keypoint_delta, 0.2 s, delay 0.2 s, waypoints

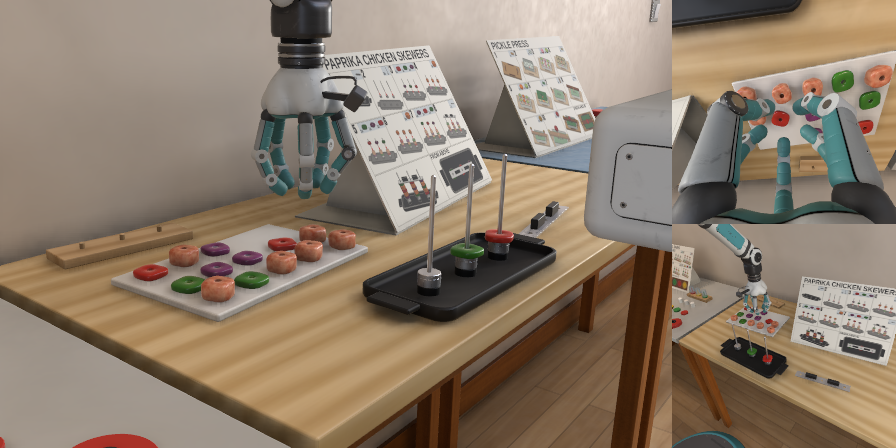R -43 218 921, 0 100 0, -98 0 19, 45, tips 0 -31 146, 29 -9 146, 18 24 147, -18 24 147, -29 -9 146. Base. Camera 334, 0 29 96, 100 0 0

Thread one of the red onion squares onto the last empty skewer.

R451521509504500503494499498t500500500i500500500m500500500r500500500l500500500 B500500500
